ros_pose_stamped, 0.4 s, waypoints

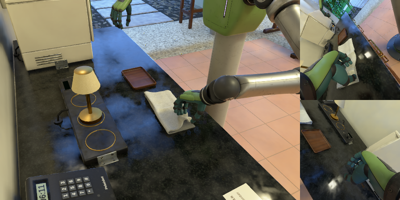R 472 -243 170, -1 0 -100, 90 43 -1, 31, tips 15 24 124, 21 69 125, 4 70 125, -12 69 121, -28 72 109. L 446 349 26, 18 -8 -98, -10 99 -10, 36, tips 15 -21 124, 21 -72 125, 4 -72 125, -13 -70 122, -28 -71 110. Camera 869 924 600, -34 -73 -59, -91 42 1
right_pose: {position: {x: 0.4723, y: -0.2431, z: 0.1703}, orientation: {x: -0.533, y: -0.846, z: 0.004, w: 0.002}}
right_gripper: {position: 0.0308}
right_thumb: {thumb_x: 0.0146, thumb_y: 0.0237, thumb_z: 0.1243}
right_index: {index_x: 0.0210, index_y: 0.0692, index_z: 0.1255}
right_middle: {middle_x: 0.0043, middle_y: 0.0698, middle_z: 0.1254}
right_ring: {ring_x: -0.0123, ring_y: 0.0695, ring_z: 0.1213}
right_little: {little_x: -0.0275, little_y: 0.0718, little_z: 0.1089}
left_pose: {position: {x: 0.4462, y: 0.3490, z: 0.0260}, orientation: {x: -0.057, y: 0.994, z: -0.046, w: 0.086}}
left_gripper: {position: 0.0359}
left_thumb: {thumb_x: 0.0152, thumb_y: -0.0210, thumb_z: 0.1239}
left_index: {index_x: 0.0208, index_y: -0.0722, index_z: 0.1253}
left_middle: {middle_x: 0.0038, middle_y: -0.0715, middle_z: 0.1250}
left_ring: {ring_x: -0.0127, ring_y: -0.0700, ring_z: 0.1217}
left_little: {little_x: -0.0281, little_y: -0.0714, little_z: 0.1097}

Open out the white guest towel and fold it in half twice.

right_gripper: {position: 0.0311}
right_thumb: {thumb_x: 0.0144, thumb_y: 0.0233, thumb_z: 0.1245}
right_middle: {middle_x: 0.0043, middle_y: 0.0700, middle_z: 0.1254}
right_little: {little_x: -0.0273, little_y: 0.0716, little_z: 0.1088}
left_pose: {position: {x: 0.4466, y: 0.3500, z: 0.0400}, orientation: {x: -0.056, y: 0.994, z: -0.046, w: 0.086}}
left_gripper: {position: 0.0367}
left_thumb: {thumb_x: 0.0152, thumb_y: -0.0208, thumb_z: 0.1245}
left_index: {index_x: 0.0209, index_y: -0.0731, index_z: 0.1246}
left_middle: {middle_x: 0.0040, middle_y: -0.0726, middle_z: 0.1256}
left_ring: {ring_x: -0.0125, ring_y: -0.0733, ring_z: 0.1213}
left_little: {little_x: -0.0270, little_y: -0.0749, little_z: 0.1095}
